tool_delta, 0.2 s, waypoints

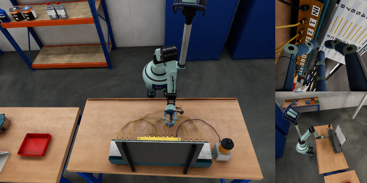R 114 1181 632, -16 14 -98, -19 -98 -11, 19, tips 0 -17 147, 15 9 147, -15 8 147. Base. Camera 1310, -8 78 62, 100 10 0

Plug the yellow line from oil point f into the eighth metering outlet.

R509506469521517510499t500500500i500500500m501500500 B500500500
